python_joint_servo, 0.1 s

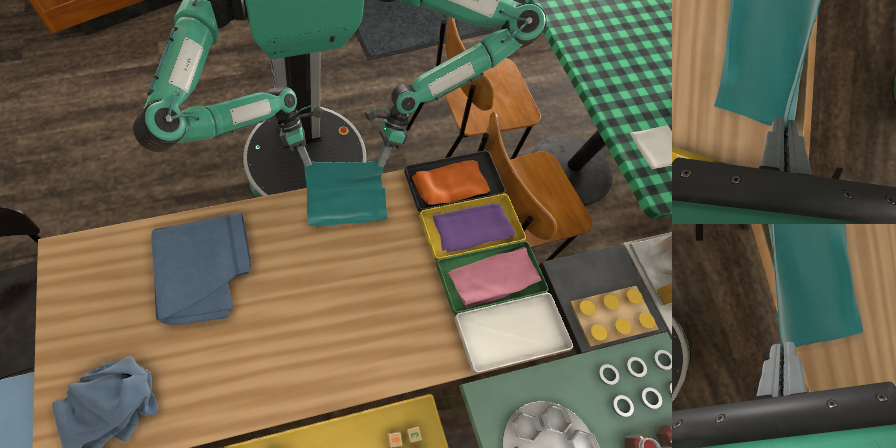R joints 88 28 -128 138 -160 74 44, 407 -69 67, 54 23 -81, 84 -13 53, 2. L joints 85 56 -120 133 -152 45 0, 463 157 67, 45 -38 -81, -84 13 -53, 2. Torso joints 655. Base. Camera 1159 -210 1293, -39 13 -91, 25 97 3
right.servo_j([1.542, 0.485, -2.232, 2.412, -2.787, 1.292, 0.773])
right.gripper.move(0.002)
left.servo_j([1.486, 0.971, -2.099, 2.320, -2.652, 0.789, -0.003])
left.gripper.move(0.002)
torso.move(0.655)
base.move(0.000, 0.000, 0.000)

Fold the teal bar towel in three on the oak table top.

right.servo_j([1.542, 0.484, -2.231, 2.414, -2.782, 1.292, 0.774])
right.gripper.move(0.003)
left.servo_j([1.489, 0.972, -2.100, 2.321, -2.646, 0.789, -0.006])
left.gripper.move(0.003)
